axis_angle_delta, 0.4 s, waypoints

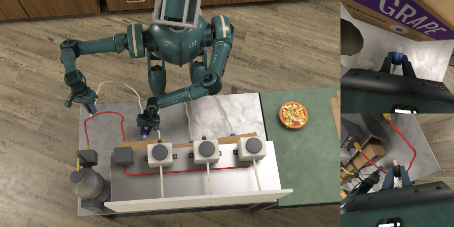R 384 -445 274, 36 16 -92, -32 -90 -28, 18. L 447 -221 46, 37 -31 -88, -1 -95 32, 26. Base. Camera 1005 -98 1804, -35 1 -94, 10 100 -2

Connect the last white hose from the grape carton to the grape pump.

right position: 0.1 0.0 0.1; rotation: 0.09 0.15 -0.98 0.6; gripper: 0.0
left position: 1.6 0.9 0.0; rotation: -0.06 -0.15 0.99 0.8; gripper: 0.1
base: 0.0 0.0 0.0
